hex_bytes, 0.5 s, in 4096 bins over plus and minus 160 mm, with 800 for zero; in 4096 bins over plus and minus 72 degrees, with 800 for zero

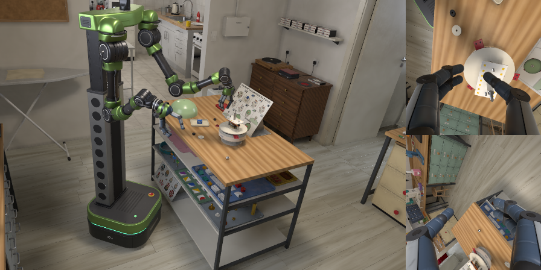R -75 766 1480, 56 78 -29, -75 62 22, 72, tips 0 -45 145, 12 44 147, -12 44 147. L 224 847 2034, -9 99 -8, 75 12 65, 35, tips 0 27 146, 12 -25 146, -12 -26 146. Base. Camera 1093, 4 47 88, 100 -9 0

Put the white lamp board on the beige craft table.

8008008008008008006C680080080080080080080080080063E97F7DA812808831B71800800800800800800800800800800800800
